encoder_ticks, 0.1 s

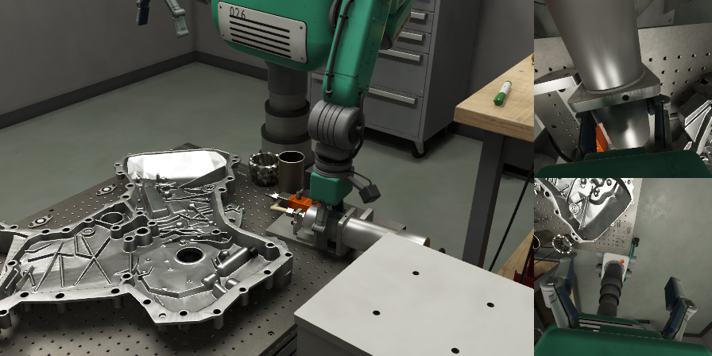R joints 125 11 83 95 124 88 -99, 402 5 304, 0 0 -100, 0 -100 0, 116. L joints 140 24 -15 113 -22 -20 -84, 424 487 25, 5 1 -100, 97 22 5, 46. Torso joints 220. Camera 1194 1076 669, -63 -61 -48, -70 72 0
3473,2175,2996,3129,3462,3049,924,116,3643,2323,1874,3338,1799,1824,1088,46,220

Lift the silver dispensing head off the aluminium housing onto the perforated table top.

3473,2175,2996,3130,3462,3048,924,116,3638,2324,1877,3333,1800,1816,1088,39,220
